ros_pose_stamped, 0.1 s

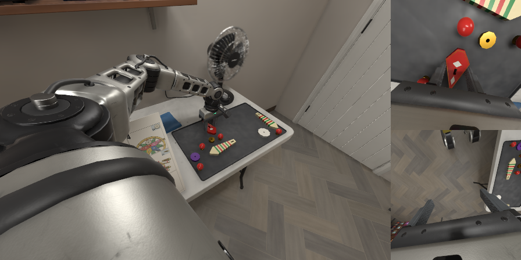R 385 -121 1138, 0 0 -100, 0 100 0, 110. L 490 398 761, 0 0 -100, -98 18 0, 46. Base. Head 49 46. Camera 93 61 1268, 46 52 -72, 75 -66 0
right_pose: {position: {x: 0.3845, y: -0.1207, z: 1.1382}, orientation: {x: 0.000, y: -1.000, z: 0.000, w: 0.000}}
right_gripper: {position: 0.1100}
left_pose: {position: {x: 0.4904, y: 0.3977, z: 0.7606}, orientation: {x: 0.642, y: -0.767, z: -0.001, w: 0.000}}
left_gripper: {position: 0.0456}
base: {forward: 0.0000, left: 0.0000, turn_left: 0.000}
head: {pan: 0.849, tilt: 0.800}

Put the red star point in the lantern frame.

left_pose: {position: {x: 0.4904, y: 0.3977, z: 0.7656}, orientation: {x: 0.642, y: -0.767, z: -0.001, w: 0.000}}
left_gripper: {position: 0.0356}
head: {pan: 0.848, tilt: 0.800}
